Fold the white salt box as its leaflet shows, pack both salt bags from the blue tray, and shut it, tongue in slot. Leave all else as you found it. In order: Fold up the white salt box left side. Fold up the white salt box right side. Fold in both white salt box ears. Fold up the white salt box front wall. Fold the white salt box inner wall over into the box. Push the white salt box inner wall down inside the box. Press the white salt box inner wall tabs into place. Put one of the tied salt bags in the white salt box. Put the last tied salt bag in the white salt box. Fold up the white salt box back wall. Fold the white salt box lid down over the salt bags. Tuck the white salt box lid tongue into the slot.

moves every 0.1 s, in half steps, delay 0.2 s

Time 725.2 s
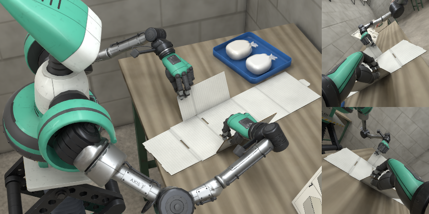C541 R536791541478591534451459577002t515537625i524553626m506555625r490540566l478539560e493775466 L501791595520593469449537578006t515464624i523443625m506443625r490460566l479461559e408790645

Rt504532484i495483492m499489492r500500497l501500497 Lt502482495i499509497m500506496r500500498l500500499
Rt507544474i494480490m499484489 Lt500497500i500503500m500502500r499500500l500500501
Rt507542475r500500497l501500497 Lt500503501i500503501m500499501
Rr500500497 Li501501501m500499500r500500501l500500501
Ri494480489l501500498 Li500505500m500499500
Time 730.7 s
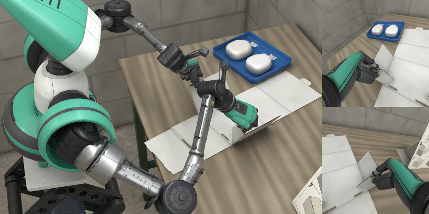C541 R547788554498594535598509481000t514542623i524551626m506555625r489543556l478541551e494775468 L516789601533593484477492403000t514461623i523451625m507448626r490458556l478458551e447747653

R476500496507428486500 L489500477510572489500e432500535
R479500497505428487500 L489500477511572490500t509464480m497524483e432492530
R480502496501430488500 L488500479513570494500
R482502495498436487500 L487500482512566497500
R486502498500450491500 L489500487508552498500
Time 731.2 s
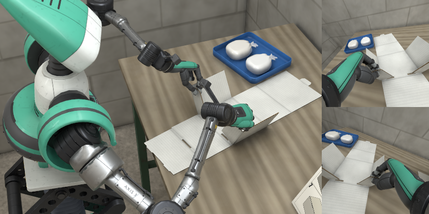C541 R540787553487591539589494545000t515541623i524551626m506554625r489543556l478541551e487773452 L514788595531591472423507436000t515461623i523451625m506449625r490458556l478458551e431746663

R490500498499466494500 L494500492505534497500
L497500495504518498500
R497500499502494499500 Lm498521485
hold
hold
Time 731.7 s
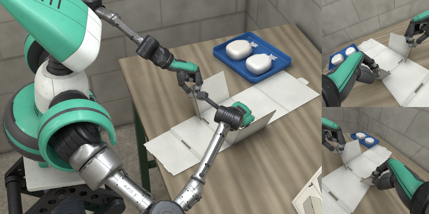C541 R537787552481593531565489575000t515541623i524551626m506553624r489543556l478541551e487772451 L511788592521592468405512472000t516462623i523451625m506450624r490458556l478458551e422744666

R497500499498504501500 L502500499500504500500
R495498498498508501500 L505500502500508500500
R489500496500514500500t510538478i494478488 L511500504500512500500
R484500494500520500500 L514500507500518500500
R481500493500522500500 L517500507500522500500
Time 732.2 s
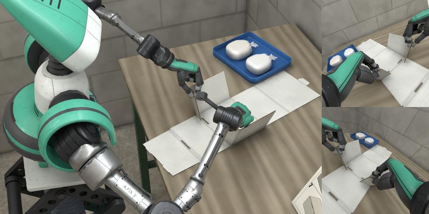C541 R536787552481593532566489574000t515541623i524551626m506553624r489543556l478541551e487772450 L512788592520592468404512475000t516462623i523450625m506451624r490458556l478458551e422744666

R482500491500522500500 L517502507500524500500
R482500491501522502500 L517502507500522500500t506462479m498518487
R483500493500520500500 L517500507500520500500
R487500495498516501500 L514500507500516500500
R490500498498510501500 L511500504500510500500
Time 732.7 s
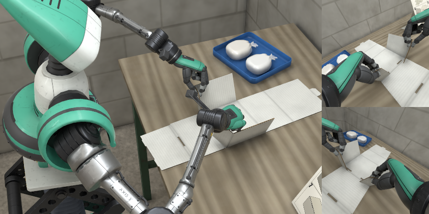C541 R532787550488593536580488559000t515540624i523550625m506553624r489543556l478541551e483771445 L516788593513593465401512495000t517462624i523450625m506452623r490458556l478458551e421743666

L505500502
hold
hold
B497500500
B487502500
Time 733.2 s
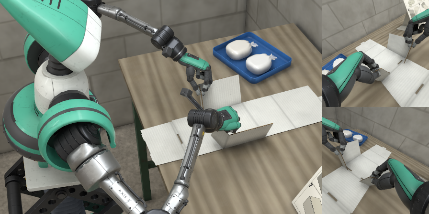C541 R530787549491593536584488552000t515540624i523550625m506553624r489543556l478541551e482772444 L518788594510593464401512503000t517462624i523450625m506452624r490458556l478458551e422742666

Lt504462479i495519490 B473504500
R488498499500502500500 B460505500
Rt511539476i494479489m498481488 L486498498499500498500 B450506500
B443508500
B441508500
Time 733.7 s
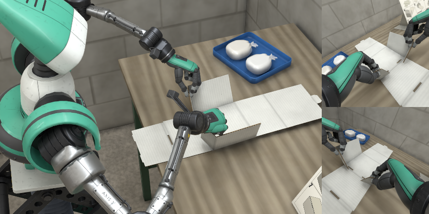C541 R517787548490593536585489552000t515540624i523550625m506553624r489543556l478541551e471772443 L505788592510593464401512503000t516462624i523450625m506451624r490458556l478458551e412742664

B444507500
B449507500
B458506500
B470504500
B484502500
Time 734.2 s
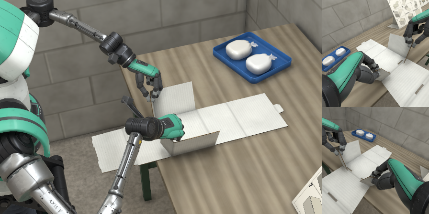C541 R486787543491593536585488552000t516540624i524551626m507552624r489543556l478541551e441772438 L474788588511592463401512503000t516462624i523450625m506451624r490458556l478458551e381743660

hold
hold
hold
Lt504462479m498517488
Rt509539477m498483489
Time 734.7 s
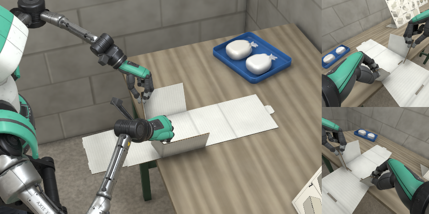C541 R481787542491593536585488552000t517540624i524551626m506552624r489543556l478541551e432772437 L469788587510592463401512503000t516462624i523450625m506452624r490458556l478458551e373742659

hold
hold
hold
Rt506529486i495484493m499488493 Lt502472487i497514493m499512492
Rt502509497i498495498m500496498 Lt500491497i499504498m500504498
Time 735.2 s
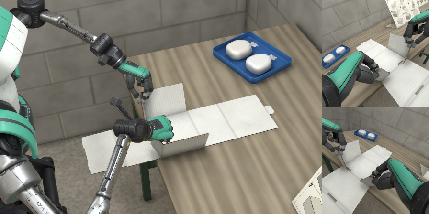C541 R481787542491593536585488552000t516540624i524551626m506552624r489543556l478541551e432772437 L469788587510592463401512503000t516462624i523450625m506452624r490458556l478458551e373742659

Rt500499500i501500500m499500500 Lt500501500i501500500m500499500
Rt500499500i501501500m498501500 Lt501501500i501499500m500499500
Rt500499500i500502500m500502500 Lt500501500i500498500m500498500
Rt501499500i500503500m500502500 Lt500501500i500498500m500498500
Rt500495499i500508499m500507500r500499502l500500501 Lt500505500i501492500m500491500r500501502l500501501
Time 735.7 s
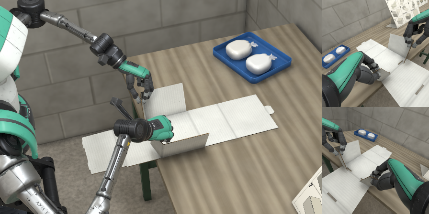C541 R481787542491593536585488552001t516537624i524553626m506554624r489543556l478541551e432772437 L469788587510592463401512503001t516465624i522448625m506450624r490458556l478458551e373742659

Rt500493500i500509500m500507501r500498504l500499504 Lt499506500i501492500m500491501
Rt499495500i500506500m500505501r501496505l500499503 Lt499504500m500492501r500501506l501502505
Rt499499501r500499506l501498505 Lr500501504l500500504
Rt499498500i500503499m500504500r500500504l501500503 Lt499503500i500495500m500495500l500501503
Rt500494500i500508500m500508500r500501503l500500503 Lt500507500i500492500m500492500r500500502l500500502
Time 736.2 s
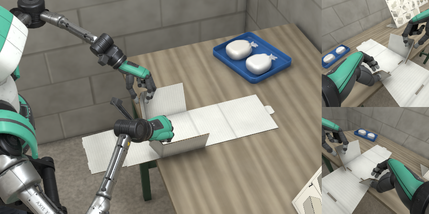C541 R481787542491593536585488552015t516531624i524562626m507561625r490540560l478540554e432772437 L469788587510592463401512503016t516470624i523439625m506439625r490459561l479460555e373743659

Rr500500502l500500502 Lr500500502
Rr500500502 Lt500502500r500500502l501500502
Rt500498500 Lr500500502
Rl501500501 Lr500500502
R500498500 L500498500l500500501
R501494497500498500500l501499501 L498492501
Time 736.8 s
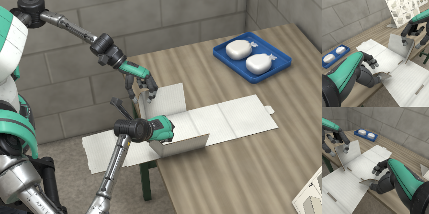C541 R481787542491593536585488552029t515525624i524569626m507569625r490541565l478540559e432772437 L469788587510592463401512503030t515476624i523431625m506431625r490459565l479460558e373742659

R501486493 L496484502500502500500
R503476488501494497500 L495476504501504497500
R501468484501492497500 L495470507501504497500
R502468481501492497500 L492466506502506499500
R503472483501492497500 L492468506
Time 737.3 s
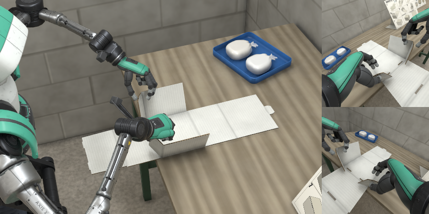C541 R481783540491593536583487554030t515524624i524569626m507569625r490541566l479539560e432770436 L468784588511592463401513505029t515475624i523431625m506431625r490459566l479460559e372742659

R504478489500494500500 L494476505500504500500
R503484492500496500500 L497484504
L499492503
hold
hold
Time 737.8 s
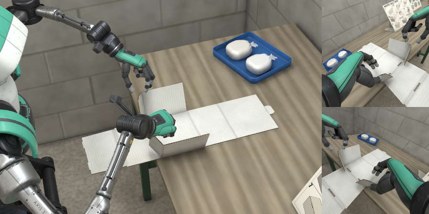C541 R482777537490593536580486559030t515524624i524569626m507569625r490541566l479539560e432767434 L467777589510593464401513508029t515475624i523431625m506431625r490459566l479460559e369739660

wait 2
R507496505497492495500 L499498507t500504500i500495500m500496500
R514490511491484486500 L496496515i500496500
R520484519486474476500 L491494528t500509500i500492500m500492500
R528480526483462468500t500497500i500502500m500503500 L490492538501500497500t500503500i500498500m500497500
R538484537481454469500t500494500i500505500m500506500 L485496543503500492500t500507500i500494500m500494500
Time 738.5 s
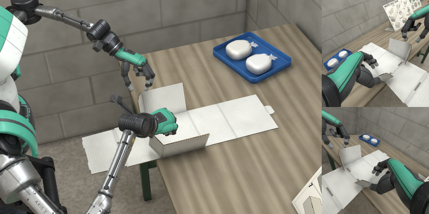C541 R483776538492594533575484564030t515524624i524569626m507569625r490541566l479539560e434767435 L466777591510593464401513508035t515478624i523428625m506428625r490459566l479460559e368739660

R546492545479450475500t500498500i500502500m500502500 L480502543508500485500t500502500i500498500m500498500
R550504554479444484500t500494500i500506500m500505500 L475512545515500471500t500507500i500493500m500493500
R551514560480442492500t500498500i500502500m500502500 L472520542519502462500t500502500i500498500m500498500
R545516556486450498500t500493500i500507500m500507500 L472522534519502462500t500507500i500493500m500494500
R539514548487460500500t500491500i500509500m500509500 L477520526515500466500t500510500i500490500m500490500
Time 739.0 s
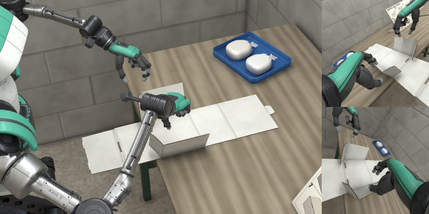C541 R495774548505599514536485592039t515520624i524574626m507574625r490541566l479539560e447765452 L462777602522593470404526509050t515486624i523421625m506420625r490459566l479460559e354739661

R535512541489466501500 L480518523511498468500t500515500i500485500m500485500
R529512533491472500500 L484518519507496472500t500517500i500487501m500483500
R518512523493482499500 L489518510499496480500t500515499i500488500m500485500
R510512517496488500500 L492518506494494483500i500493499
R510512515497490499500 L492518506492492484500i500495499
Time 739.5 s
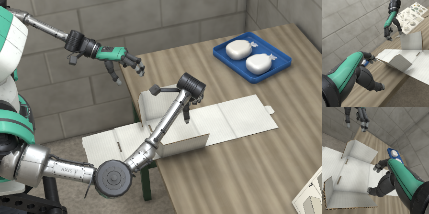C541 R505778560501600503498497600059t515510624i524584626m507584625r490541566l479539560e456758476 L457782611550584482416553513086t515504625i523403626m506403625r490459566l479460559e338738659

R509514514497490499500 L493518503490492483500
R505518511 L496524500481488483500
R503522507500498500500 L498530496471484481500
R502526504 L498534492464480480500
R502532504 L500542491456478477500
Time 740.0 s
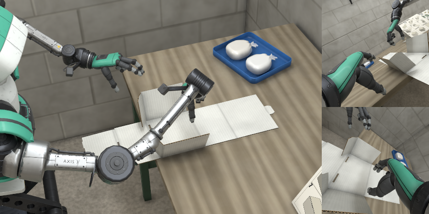C541 R507782564500600500489500599060t515509624i524585626m507585625r490541566l479539560e456756484 L456788612564574479425566501096t515512623i524395624m506394625r490459566l479460559e336739659

R498538505 L501548488450474475500e584532509
R496542506 L501552484450474475500e594548502
R496544506 L505552478456476477500e593564491
R496552506 L511554464465482483500e591570481
R496556506 L520550453480488490500e585564473
